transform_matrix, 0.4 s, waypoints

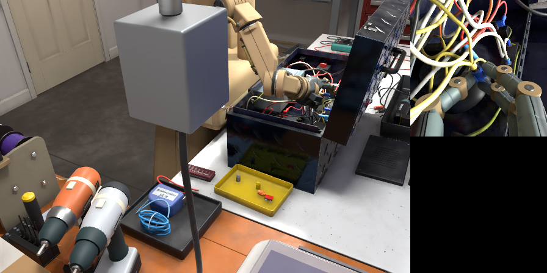R 19 428 141, -82 34 -45, -35 34 88, 2, tips 0 -10 123, 10 9 124, -10 5 124. Camera 991 668 647, -70 -46 -54, -52 85 -5
matrix: -0.447 -0.345 -0.825 0.019 -0.879 0.337 0.336 0.428 0.162 0.876 -0.455 0.141; gripper: 0.002; thumb: 0.000 -0.010 0.123; index: 0.010 0.009 0.124; middle: -0.010 0.005 0.124

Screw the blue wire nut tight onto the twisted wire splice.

matrix: -0.476 -0.569 -0.671 0.017 -0.879 0.341 0.334 0.428 0.039 0.748 -0.662 0.142; gripper: 0.000; thumb: 0.000 -0.001 0.120; index: 0.010 0.003 0.122; middle: -0.010 -0.001 0.121
